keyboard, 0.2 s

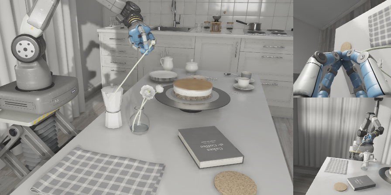R -1 162 861, 27 45 -85, 0 88 47, 3, tips 0 -9 124, 8 0 123, 0 8 122, -9 0 122. Camera 501, 0 36 93, 100 0 0

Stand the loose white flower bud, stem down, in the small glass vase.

> a9 r7 w22 k2 e3 l7 x3
